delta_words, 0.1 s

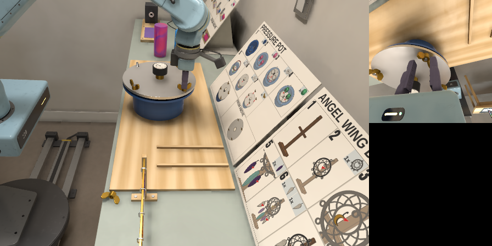R 34 403 715, 0 100 0, -6 0 -100, 30. Base. Camera 549, 5 60 79, 100 -8 0

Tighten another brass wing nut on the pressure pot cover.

R up 11 ccw 1 B500500500
